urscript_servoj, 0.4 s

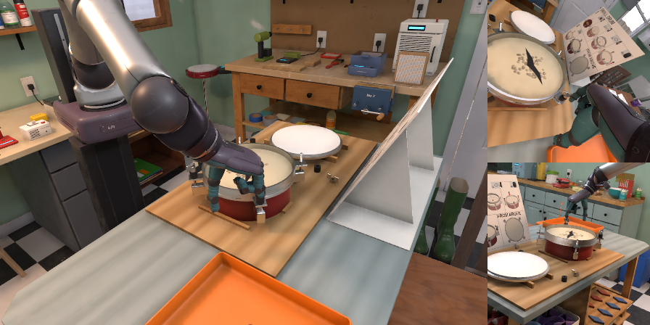R joints 16 53 8 65 35 63 -99, 662 -7 118, 0 0 -100, 32 95 0, 53, tips 15 -1 124, 14 91 126, 6 43 74, -9 40 66, -21 39 59. Torso joints 755. Base. Camera 1024 -319 469, -64 58 -50, 69 72 -5
servoj([0.2746, 0.9168, 0.1319, 1.1275, 0.6114, 1.0914, -1.7262])
rq_move(113)
set_thumb([0.015, -0.001, 0.124])
set_index([0.014, 0.091, 0.126])
set_middle([0.006, 0.043, 0.074])
set_ring([-0.009, 0.040, 0.066])
set_little([-0.021, 0.039, 0.059])
set_torso([0.755])
set_base([0.000, 0.000, 0.0000])

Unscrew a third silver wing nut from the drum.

servoj([0.2572, 0.9070, 0.1374, 1.1463, 0.6144, 1.0694, -1.7142])
rq_move(104)
set_index([0.014, 0.099, 0.125])
set_middle([0.007, 0.043, 0.073])
set_ring([-0.009, 0.040, 0.065])
set_base([0.000, 0.000, 0.0004])
